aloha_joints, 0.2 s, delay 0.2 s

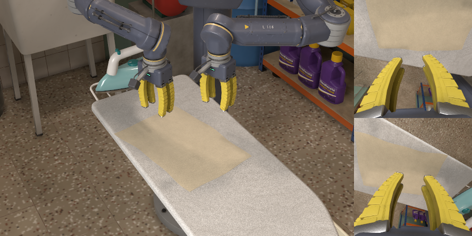R joints 88 15 -90 73 -126 109 -127, 682 -49 1016, -1 0 -100, -50 -87 1, 48. L joints 79 28 -79 97 122 -120 79, 600 119 1002, 0 0 -100, -49 -87 0, 48. Camera 2051 336 2015, -79 -19 -59, -22 98 -2
[1.380, 0.496, -1.376, 1.694, 2.134, -2.097, 1.372, 0.43, 1.537, 0.266, -1.565, 1.283, -2.207, 1.907, -2.220, 0.43]

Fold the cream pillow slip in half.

[1.253, 0.428, -1.350, 1.669, 1.993, -2.072, 1.263, 0.36, 1.437, 0.144, -1.572, 0.990, -2.231, 1.784, -2.210, 0.36]
